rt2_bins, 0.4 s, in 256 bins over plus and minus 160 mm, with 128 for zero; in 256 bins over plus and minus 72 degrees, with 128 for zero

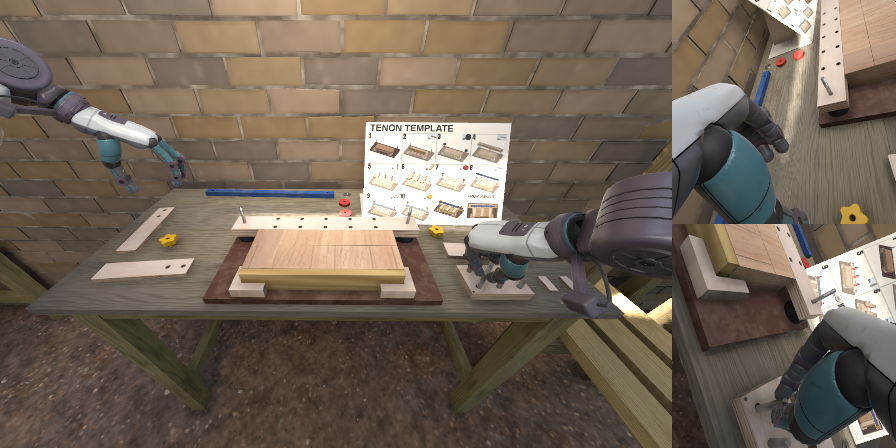R 615 -243 68, 23 -25 -94, 74 68 0, 0, tips 20 46 152, 25 69 154, 9 56 78. L 690 529 175, 1 0 -100, -57 82 0, 68, tips 21 -14 153, 29 -102 155, 6 -102 155. Camera 264 13 421, 79 12 -60, 15 -99 0

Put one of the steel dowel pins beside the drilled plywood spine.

0 128 129 136 128 128 128 255 128 128 128 128 128 128 128 128 128 128 128 128 128 128 128 109 128 128 128 128 128 128 128 128 128
